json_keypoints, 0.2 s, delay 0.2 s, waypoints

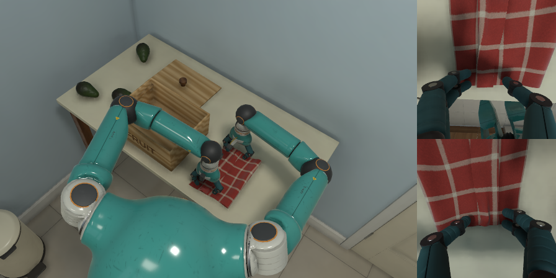R 524 -130 27, 0 0 -100, 41 91 0, 55, tips 0 -37 145, 12 36 147, -12 35 147. L 348 -44 28, 0 0 -100, -41 -91 0, 55, tips 0 37 146, 12 -35 147, -12 -35 147. Base. Camera -208 -106 1135, 57 7 -82, 21 -98 6
{"right": {"points": [524.6, -129.9, 146.8, 508.8, -163.9, 26.8, 539.6, -95.6, 26.8], "thumb": [0.0, -36.8, 145.2], "index": [11.5, 35.5, 146.6], "middle": [-11.5, 35.0, 146.6]}, "left": {"points": [347.5, -44.1, 147.6, 332.0, -78.2, 27.6, 363.0, -9.8, 27.7], "thumb": [0.0, 37.1, 145.7], "index": [11.5, -35.0, 146.7], "middle": [-11.5, -35.1, 146.9]}, "base": [0.0, 0.0, 0.000]}

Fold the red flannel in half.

{"right": {"points": [525.3, -125.5, 148.7, 513.4, -150.8, 28.8, 536.0, -99.9, 28.7], "thumb": [0.0, -25.1, 145.5], "index": [11.5, 23.7, 146.7], "middle": [-11.5, 24.0, 146.6]}, "left": {"points": [350.9, -41.0, 147.6, 339.6, -65.9, 27.5, 362.3, -15.8, 27.6], "thumb": [0.0, 25.1, 145.7], "index": [11.5, -24.0, 146.6], "middle": [-11.5, -23.6, 146.8]}, "base": [-0.5, 0.1, 0.000]}
